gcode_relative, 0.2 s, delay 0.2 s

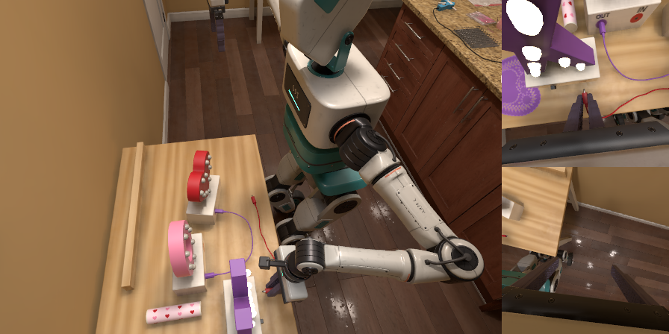R 313 -381 350, 0 0 -100, 0 -100 0, 128. L 334 445 51, 26 -3 -96, -10 -99 0, 12. Base. Camera 451 632 927, -15 -57 -80, -97 25 1

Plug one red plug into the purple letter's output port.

T2 G91 G1 X4.6 Y-2.4 Z0.0 A0.0 B0.0 C0.0 S0.0
